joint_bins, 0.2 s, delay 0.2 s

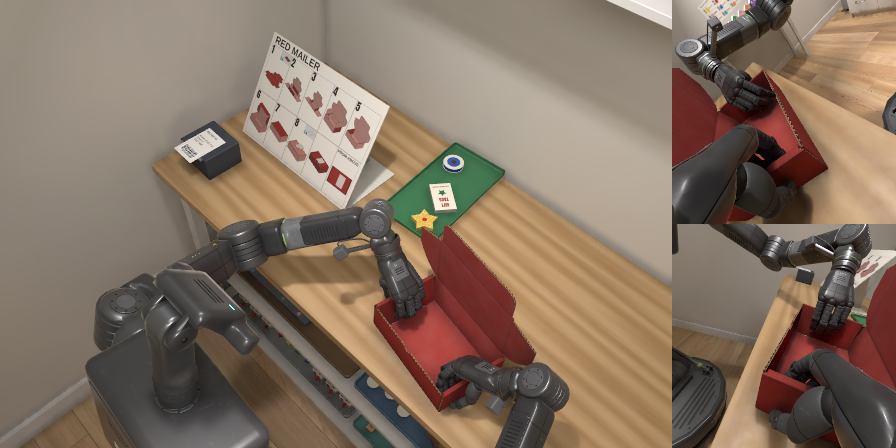R joints 65 42 -42 75 108 -97 -45, 489 -215 823, -38 16 -91, 15 98 11, 20, tips 15 29 124, 21 64 125, 4 65 125, -13 65 122, -28 67 110. L joints 78 15 -54 71 89 -86 -53, 548 3 836, 1 -1 -100, 18 98 -1, 15, tips 14 -35 122, 20 -64 124, 4 -65 124, -13 -65 121, -27 -66 109. Torso joints 179. Base. Camera -24 -469 2045, 41 48 -78, 75 -66 -1

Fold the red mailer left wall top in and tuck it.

128 128 128 128 128 128 128 14 128 128 128 128 128 128 128 128 128 128 128 128 128 128 128 128 128 128 126 129 128 127 1 128 128 128 128 128 128 128 128 128 128 128 128 128 128 128 128 128 128 128
